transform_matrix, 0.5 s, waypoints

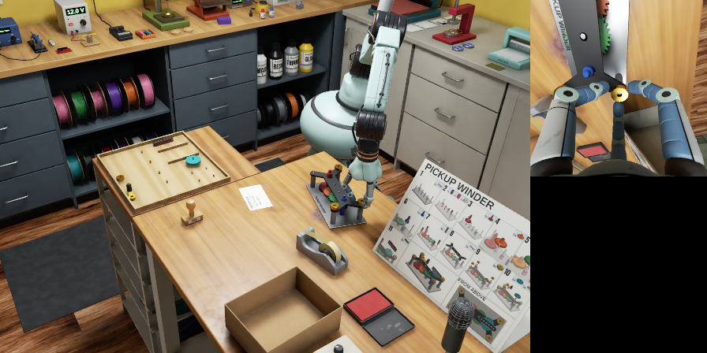R 174 -566 886, 0 2 -100, 98 22 0, 32, tips 0 -24 146, 21 12 147, -21 12 147. Base. Camera 532 -1816 1824, -40 73 -56, 87 49 1
matrix: -0.218 0.976 -0.002 0.174 0.976 0.218 0.015 -0.566 0.015 0.002 -1.000 0.886; gripper: 0.032; thumb: 0.000 -0.024 0.146; index: 0.021 0.012 0.147; middle: -0.021 0.012 0.147
base: 0.000 0.000 0.000

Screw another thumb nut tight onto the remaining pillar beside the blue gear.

matrix: -0.942 0.336 -0.006 0.173 0.336 0.942 0.017 -0.566 0.012 0.014 -1.000 0.885; gripper: 0.031; thumb: 0.000 -0.024 0.147; index: 0.020 0.012 0.147; middle: -0.021 0.011 0.147
